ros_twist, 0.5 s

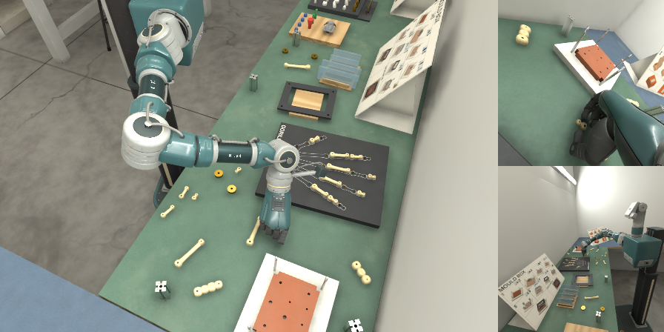R 445 -515 0, -1 1 -100, 6 -100 -1, 12, tips 18 28 106, 17 66 108, 6 43 74, -10 40 66, -21 40 60. Base. Camera 439 -959 877, -10 59 -80, 99 16 -1

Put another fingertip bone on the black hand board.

twist: {linear: {x: -0.001, y: -0.002, z: -0.007}, angular: {x: 0.00, y: 0.00, z: 0.00}}
gripper: {position: 0.007}
thumb: {thumb_x: 0.000, thumb_y: 0.010, thumb_z: 0.000}
index: {index_x: 0.003, index_y: -0.009, index_z: 0.002}
middle: {middle_x: 0.000, middle_y: 0.000, middle_z: 0.000}
ring: {ring_x: 0.000, ring_y: 0.000, ring_z: 0.000}
little: {little_x: 0.000, little_y: 0.000, little_z: 0.000}
cmd_vel: {linear: {x: 0.000, y: 0.000}, angular: {z: 0.000}}
